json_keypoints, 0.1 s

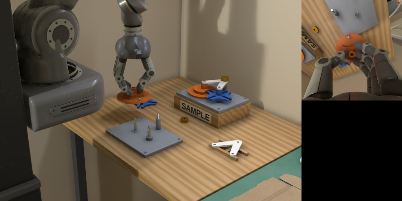R 447 205 119, 0 1 -100, -87 49 0, 17, tips 0 -20 176, 30 16 177, 0 20 178, -30 15 177. Base. Camera -360 -906 674, 57 72 -41, 78 -62 -1
{"arm": {"points": [447.5, 204.3, 239.3, 463.6, 196.0, 119.3, 431.3, 214.0, 119.4], "thumb": [0.0, -20.4, 175.9], "index": [30.3, 15.9, 177.4], "middle": [0.0, 19.9, 178.4], "ring": [-30.3, 15.3, 177.2]}, "base": [0.0, 0.0, 0.000]}

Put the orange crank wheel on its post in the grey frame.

{"arm": {"points": [442.5, 203.0, 238.5, 452.1, 197.6, 118.5, 432.5, 207.7, 118.5], "thumb": [0.0, -17.4, 174.8], "index": [30.3, 16.1, 177.3], "middle": [0.0, 13.9, 176.4], "ring": [-30.3, 14.7, 177.1]}}
